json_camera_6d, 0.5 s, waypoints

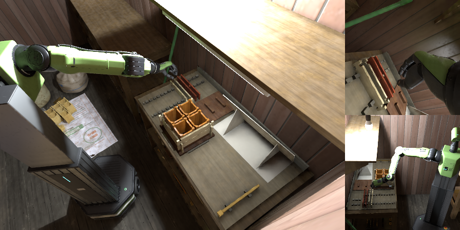R 6 -248 1250, 59 53 61, 53 -82 20, 14, tips 15 32 124, 24 61 125, 6 61 125, -10 40 66. Base. Camera 1054, -8 -60 -80
{"arm": {"position": [0.006, -0.248, 1.250], "rotation": [-0.605, -0.208, 0.768, 0.535, -0.821, 0.199], "gripper": 0.014, "thumb": [0.015, 0.032, 0.124], "index": [0.024, 0.061, 0.125], "middle": [0.006, 0.061, 0.125], "ring": [-0.010, 0.040, 0.066]}, "base": [0.000, 0.000, 0.000]}

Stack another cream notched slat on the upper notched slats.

{"arm": {"position": [0.007, -0.247, 1.247], "rotation": [-0.607, -0.206, 0.767, 0.531, -0.824, 0.199], "gripper": 0.014, "thumb": [0.015, 0.032, 0.124], "index": [0.024, 0.061, 0.125], "middle": [0.005, 0.060, 0.125], "ring": [-0.010, 0.040, 0.065]}, "base": [0.051, 0.001, 0.045]}
